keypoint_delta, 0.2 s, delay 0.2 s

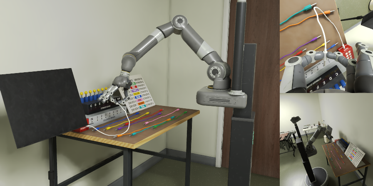R -141 376 1936, -27 95 -16, -83 -31 -47, 5, tips 0 -19 157, 30 99 175, 0 10 161, -30 103 173. Base. Camera 545, 0 16 99, 100 -1 0

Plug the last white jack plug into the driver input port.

R449530497492489459511488454t500517490i500500500m500472480r500505497 B500500500
